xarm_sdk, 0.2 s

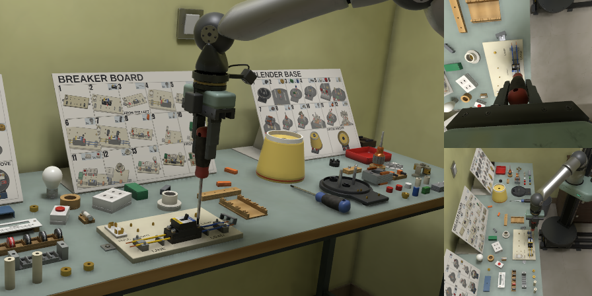R 688 58 196, 1 1 -100, -66 75 0, 33. Camera 601 1122 500, 5 -96 -27, -99 -7 9
arm.set_servo_cartesian([687.9, 58.1, 196.4, 179.9, 0.6, -139.0])
arm.set_gripper_position(254)

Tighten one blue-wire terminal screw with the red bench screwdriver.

arm.set_servo_cartesian([687.0, 58.1, 197.9, 179.9, 0.6, -137.5])
arm.set_gripper_position(2)
